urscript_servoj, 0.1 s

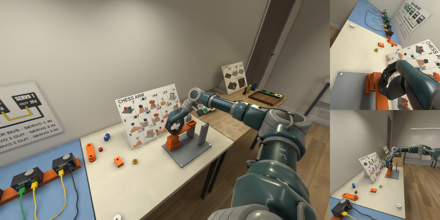R joints 110 91 -113 87 122 -68 -65, 444 -461 905, 0 0 -100, 61 80 0, 23, tips 14 28 124, 24 66 125, 6 66 125, -10 43 56, -22 42 51. Torso joints 627. Base. Head -44 33. Camera 115 -68 1369, 60 -58 -54, -70 -72 0
servoj([1.9112, 1.5884, -1.9766, 1.5159, 2.1369, -1.1788, -1.1264])
rq_move(194)
set_thumb([0.014, 0.028, 0.124])
set_index([0.024, 0.066, 0.125])
set_middle([0.006, 0.066, 0.125])
set_ring([-0.010, 0.043, 0.056])
set_little([-0.022, 0.042, 0.051])
set_torso([0.627])
set_base([0.000, 0.000, 0.0000])
set_head([-0.7694, 0.5699])

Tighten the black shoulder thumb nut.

servoj([1.9044, 1.6362, -1.9530, 1.5898, 2.0507, -1.0984, -0.9406])
rq_move(233)
set_thumb([0.016, 0.042, 0.120])
set_index([0.023, 0.060, 0.123])
set_middle([0.005, 0.060, 0.122])
set_ring([-0.011, 0.042, 0.056])
set_little([-0.021, 0.042, 0.050])
set_base([0.000, 0.000, 0.0001])
set_head([-0.7677, 0.5699])
